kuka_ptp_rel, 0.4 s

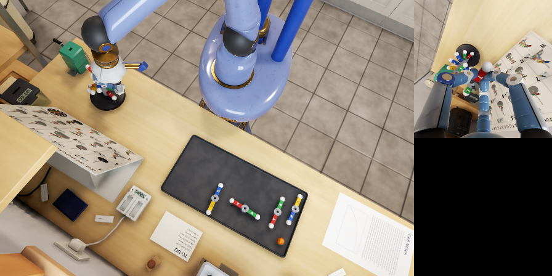R joints 20 13 -31 112 -5 52 -40, 305 -335 261, -8 -19 -98, 99 -12 -6, 8, tips 0 -18 146, 8 6 143, -5 6 142. Torso joints 550. Base. Camera 677 28 961, -38 -5 -92, -28 96 6

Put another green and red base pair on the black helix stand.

PTP_REL {A1 11.29, A2 0.03, A3 -0.19, A4 -6.83, A5 4.13, A6 2.78, A7 -28.51}
GRIP(0.0)
